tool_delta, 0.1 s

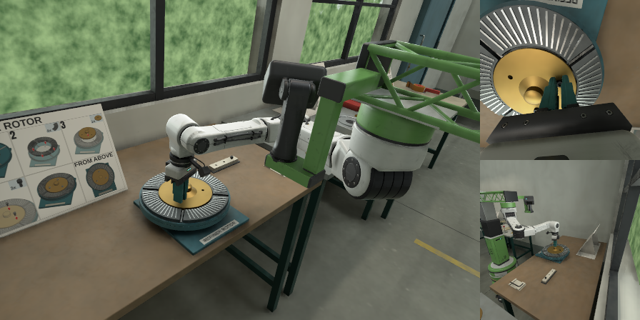R -106 616 831, 0 100 0, -44 0 -90, 12. Base. Camera 700, 6 49 87, 99 -13 0

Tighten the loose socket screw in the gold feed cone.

R498501500500499556495 B500500500
